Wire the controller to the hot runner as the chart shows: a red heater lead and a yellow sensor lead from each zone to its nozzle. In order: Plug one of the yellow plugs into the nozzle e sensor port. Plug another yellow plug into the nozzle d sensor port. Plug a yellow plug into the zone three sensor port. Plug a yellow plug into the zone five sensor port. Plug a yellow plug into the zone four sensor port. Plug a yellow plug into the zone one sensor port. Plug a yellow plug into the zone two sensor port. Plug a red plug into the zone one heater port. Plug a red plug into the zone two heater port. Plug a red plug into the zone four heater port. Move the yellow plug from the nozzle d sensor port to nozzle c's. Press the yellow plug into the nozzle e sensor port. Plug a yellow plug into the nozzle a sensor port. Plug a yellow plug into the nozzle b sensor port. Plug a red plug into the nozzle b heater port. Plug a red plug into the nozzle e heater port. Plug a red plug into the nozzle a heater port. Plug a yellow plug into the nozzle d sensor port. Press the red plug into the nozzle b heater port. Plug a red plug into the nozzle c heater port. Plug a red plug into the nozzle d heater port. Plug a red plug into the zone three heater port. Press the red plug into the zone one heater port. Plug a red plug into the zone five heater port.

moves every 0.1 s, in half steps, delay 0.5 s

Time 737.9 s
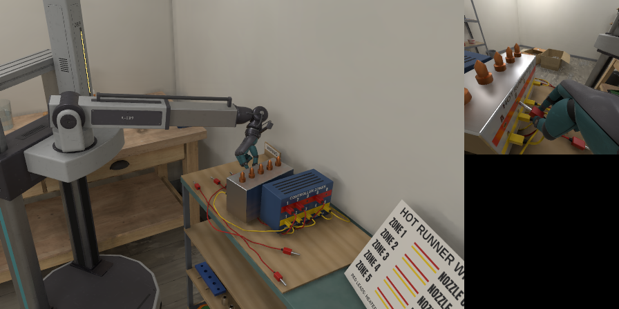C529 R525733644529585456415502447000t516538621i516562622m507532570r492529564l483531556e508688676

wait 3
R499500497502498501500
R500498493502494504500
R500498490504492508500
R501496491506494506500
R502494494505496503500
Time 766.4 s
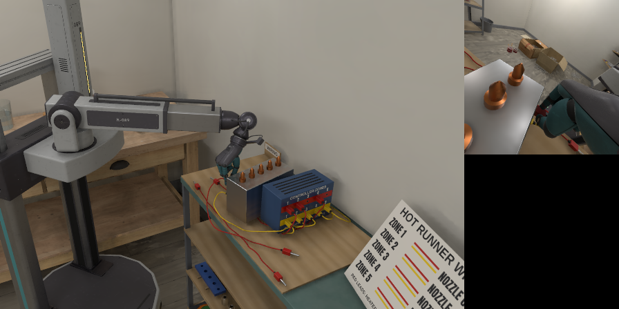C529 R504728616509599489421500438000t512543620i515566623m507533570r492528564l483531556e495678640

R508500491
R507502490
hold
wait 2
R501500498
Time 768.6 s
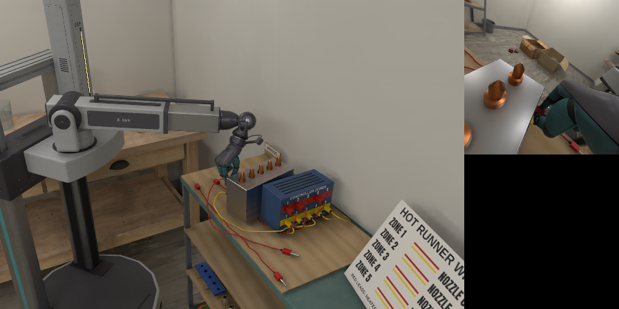C529 R504728615510599489422500438000t516541621i515566623m507533570r493528564l483531556e493678641

Rt499487501i499507500m500501510l500499507
R499496497i499503500m500500510r499503507l499501509
R496480502497494498500i499499500m499502509r499502507l500501505
R492466509493486496500i500497500r500502506
R490470515493476496500i500497500m499503504l500501502
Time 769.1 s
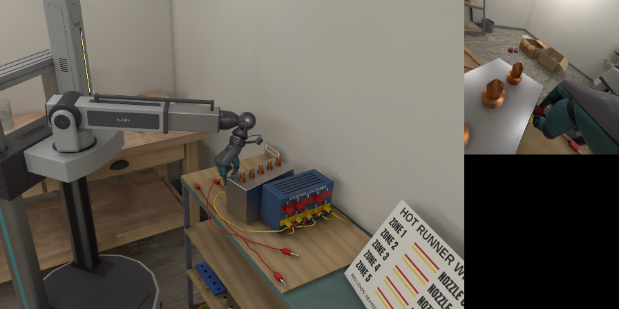C529 R503728616510599489422500438000t516539620i516569623m507533570r493528565l483531556e493678641

R490482518496468495500i500497500m500501503r500500502l500501505
R495492521498466496500i500497500
R503498521498466499500i500497500m500500502
R508500524500466500500i500497500
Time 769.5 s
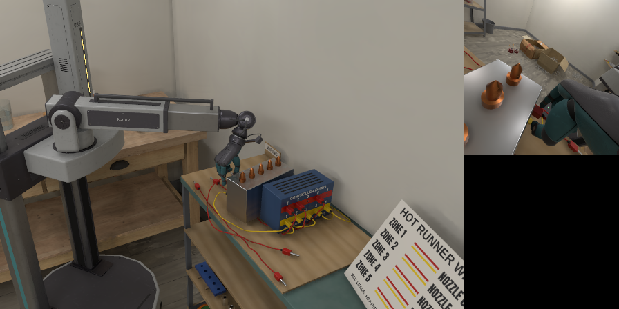C529 R503726616510599488423500437013t515527621i515575623m507534581r491531574l482531565e492676642

R510498524500464500500l500501501
R510498524500464500500
R510500524500466500500
R510500524500464500500
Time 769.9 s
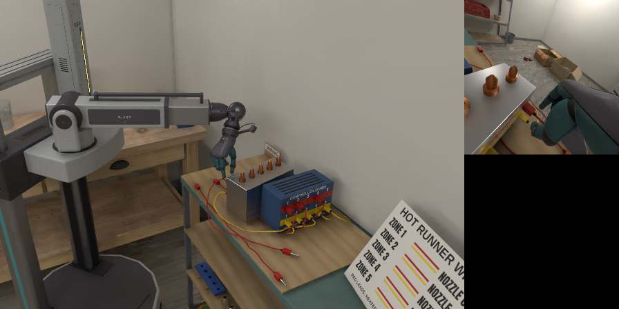C529 R502722621516598487438500421012t515526621i515571623m506536586r491531578l482532569e483673648

R509500523501464498500
R507502522501466498500
R508504520500466500500
R508506520500464500500
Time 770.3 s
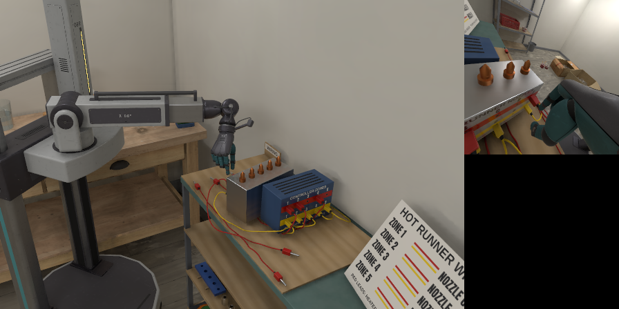C529 R504722627519598492462500408011t515526621i515568623m506536587r491531578l482532570e477673654

R510508521503464499500i500497500
R509510523503464499500t500504500i501494499
R510510521501466498500
R508510520500466500500i500497500
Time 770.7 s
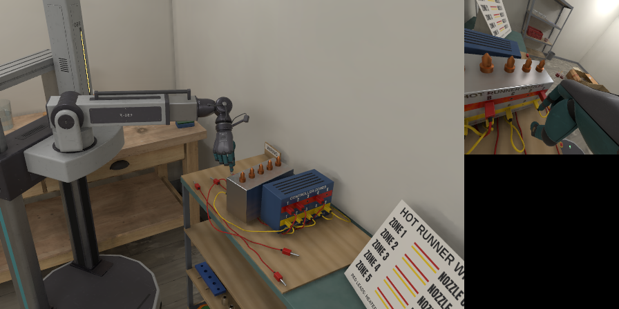C529 R506722632520598497488500401011t515526621i515568623m506536587r491531578l482532570e471673657

R508510520500464500500t499503500i499501500
R508512517501464498500t499503500
R508512517501466498500t500501500i500502500
R506512516501466498500t501510497i501490498m500499498r500500498l500500499
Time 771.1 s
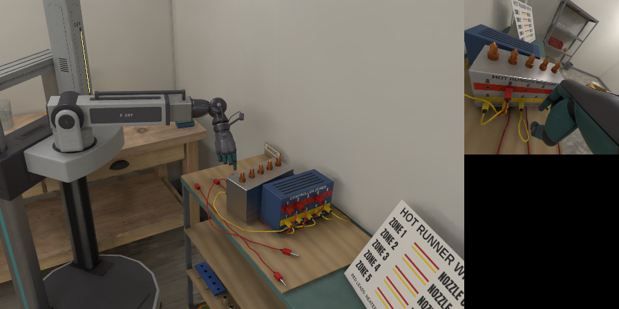C529 R507723637520598502512500401010t515526621i515567623m506536587r491531578l482532570e465674658

R505512513500464500500t500500501i500499500m500501500r500500499l500500501
R505510513502464501500t501506499i501493499m500500499l500500501
R505510513503466499500t499496502i499504501m500501501
R505512513501466498500m500500501
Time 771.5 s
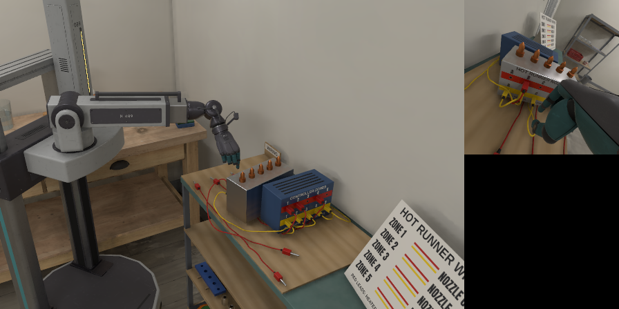C529 R509726643519598507538500407004t515531622i516564622m506536587r491531578l482532570e461676658

R507514512501466498500t500496501
R505514511503464499500
R505514511503464499500
R505514511503464499500
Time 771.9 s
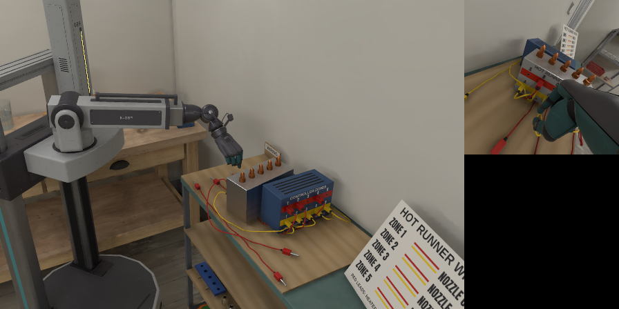C529 R511729647515598513564500423000t515535621i516560622m506536586r491531578l482532570e458678655

R503514509502466501500
R503516509502466501500
R504516508503464499500
R504516505503464499500
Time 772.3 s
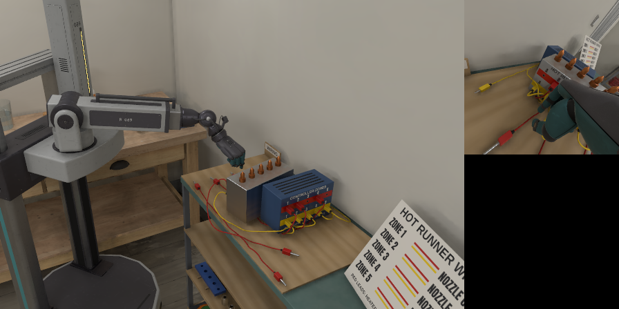C529 R512732651512598517582500443002t515532622i516562622m506536587r491531578l482532570e456681651

R502514504501466498500
R502516504501466498500
R502516504502464501500
R501516503502464501500
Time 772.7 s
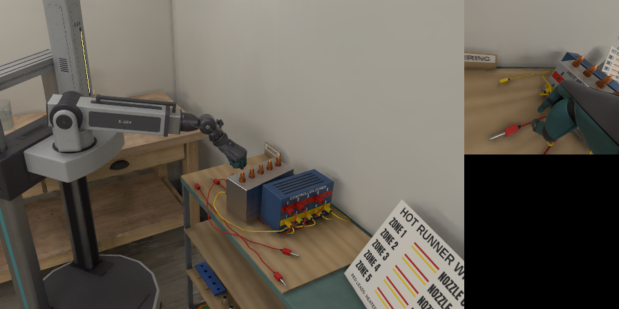C529 R512735654507598520594500467002t515532622i516563622m506536587r491531578l482532570e457683647

R502516501503464499500
R502516501503464499500
R502516501502466501500
R501518503502466501500
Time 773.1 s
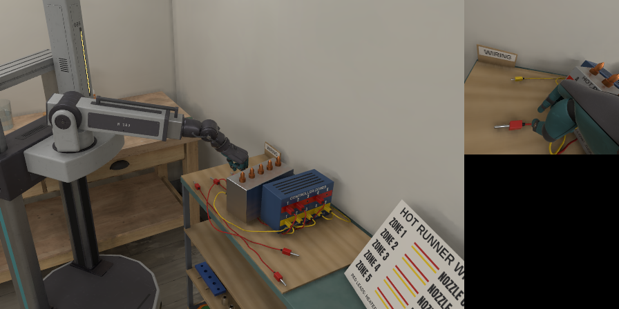C529 R513739655502598522600500493002t515532622i516563622m506536587r491531578l482532570e459687642

R500518500502466501500
R501514498502472501500
R500508500502482501500
R498504499502490501500
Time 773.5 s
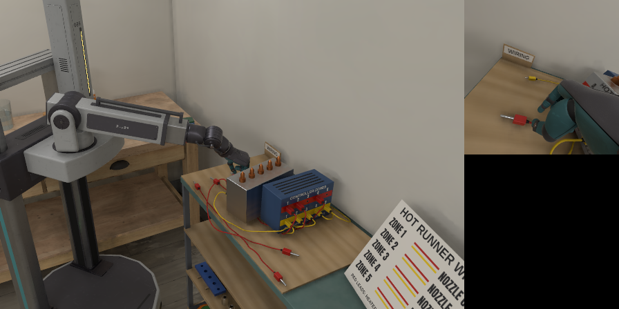C529 R513742657496597522598500520002t515532622i516563622m506536587r491531578l482532570e464690636

hold
hold
hold
R501506498500504500500
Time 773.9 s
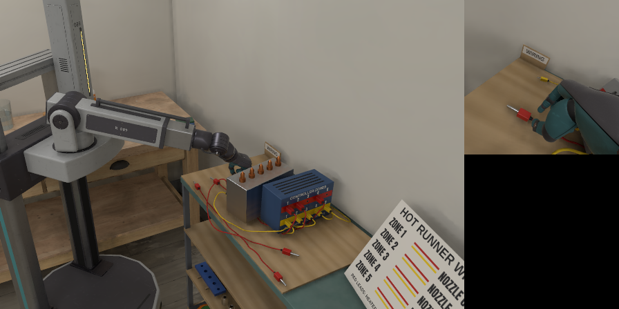C529 R512746657490597521590500543002t515532622i516563622m506536587r491531578l482532570e470693632

R499512497500508500500
R499516497500508500500
R499516497500506500500
R498514499
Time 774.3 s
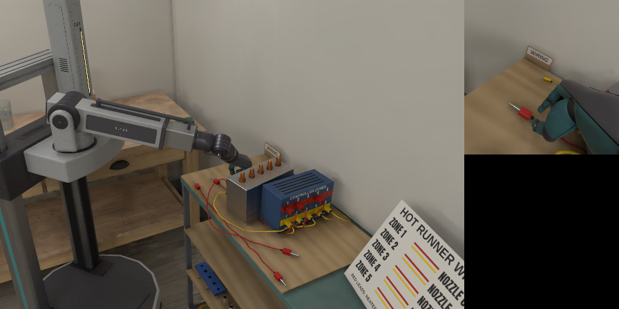C529 R512747657489597521588500547002t515532622i516563622m506536587r491531578l482532570e471694631

R499512497
R501508498
hold
hold
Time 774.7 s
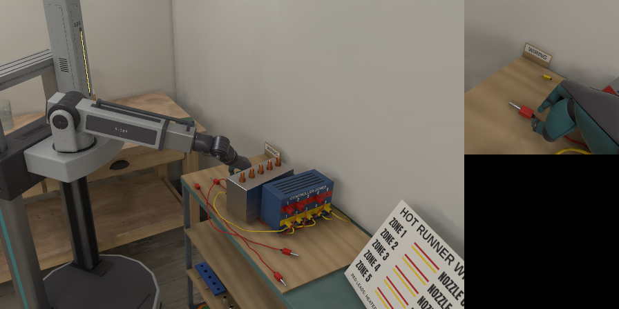C529 R512749657490597522590500543002t515532622i516563622m506536587r491531578l482532570e470695632

hold
Rt500504500i501497500
Rt500506500i501495499
hold
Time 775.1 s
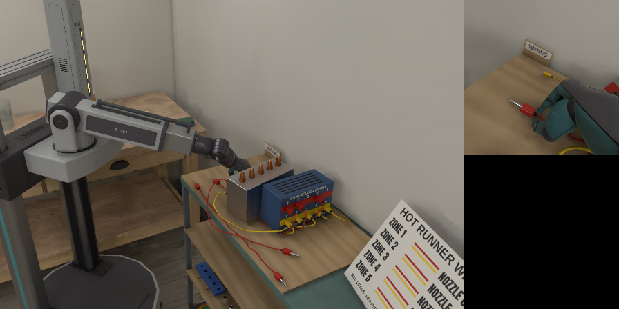C529 R512752658490597522590500543002t515532622i516563622m506536587r491531578l482532570e469698632

Rt500505498i500495499m500500499
Rt502517492i503483494m500499496r500499497l501500498
Rt499500500i500501500m501500500r499500500l500500501
Rt500503499i500497499r500500499l500500501
Rt500504499i500496499m500499499r500500498l501500499
Rm500498497r501499496
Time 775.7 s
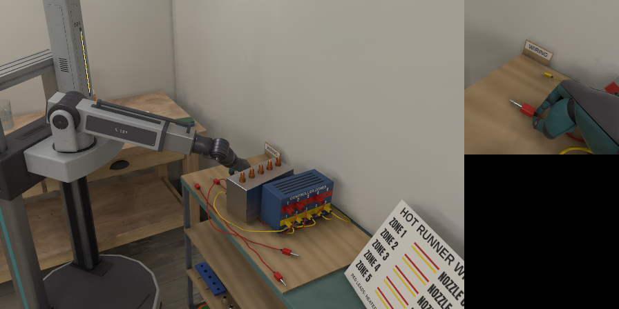C529 R512752658490597522590500543000t515537622i517558621m506536587r491531578l482532570e469698632

Rm500498496l501500497
Rt501506498i501494498r500499497
Rt501507498m500499496r500499497l501500498
Rm500498496r500500497
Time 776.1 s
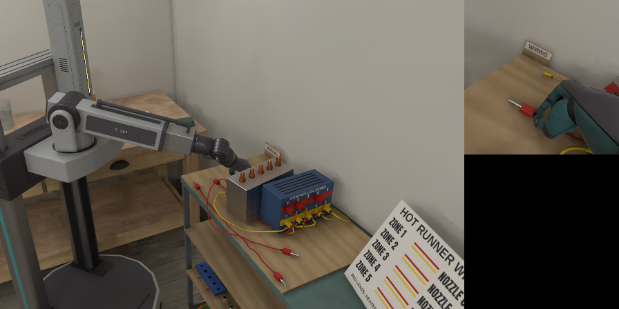C529 R512752657490597522590500543000t515540621i517555621m507536586r491531578l482532570e469698632

Rt500507498m500498496r500499496l501499498
R499502502m500498496r500499496l501499497
R498502503t500504499i500497499m500499496r500499496
R497502505t500503500i500498500m500499496l501500499
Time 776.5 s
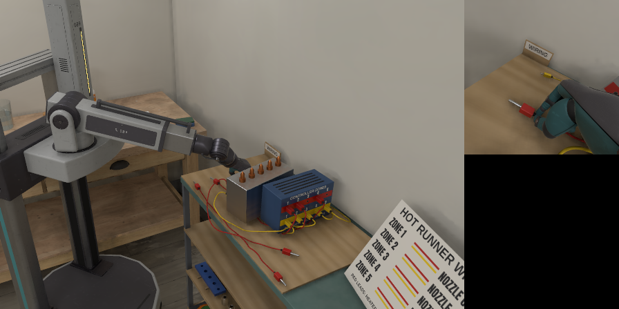C529 R512751658490597522590500543000t515541621i517553620m507536584r492530575l482532567e469698632

R496504507t501502500i500499500r499501499l501501501
R496504507i500499500m500499500r499501501l500501502
R496504507t502502500m500499501r499501502l500501503
R496504509i500499500m500500502r500500503l500500504
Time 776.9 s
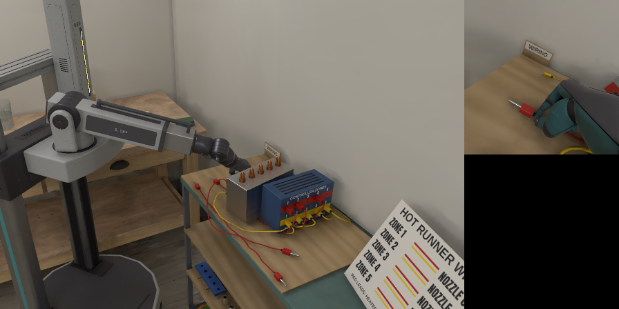C529 R512752658490597522591500543000t515541621i517553620m506535582r492529571l483531564e469698633

R496504509t502502500m500500502
R494504508m500500502r500500502l501500503
R493504510m500500502r500501501
R493504510i500499500r500501501
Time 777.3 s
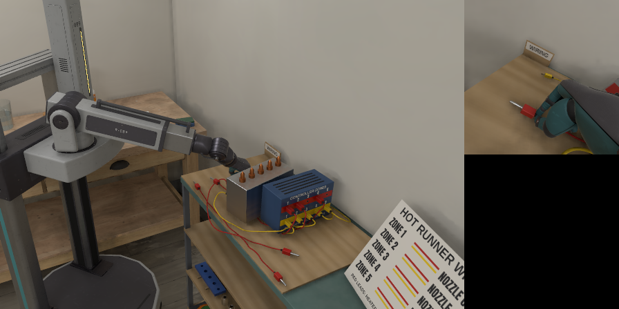C529 R512751658490597521591500542000t513541621i517554620m506535580r492529570l483531563e469698633

R493504510m500501502l500501502
hold
Rm500500502
hold
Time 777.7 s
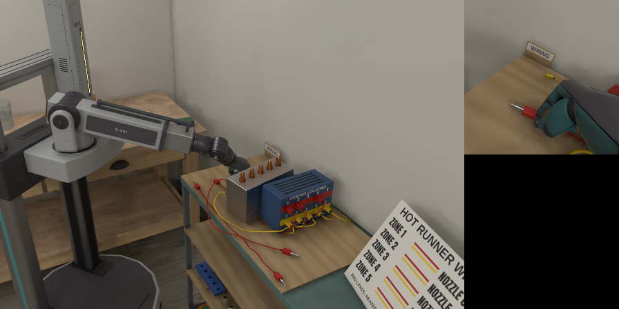C529 R511751660490597521591500543000t513539622i517555621m506535582r492530574l482531566e468697634

Rr499500500
R496504509
R494504513
R493504514
R493504514m500500502
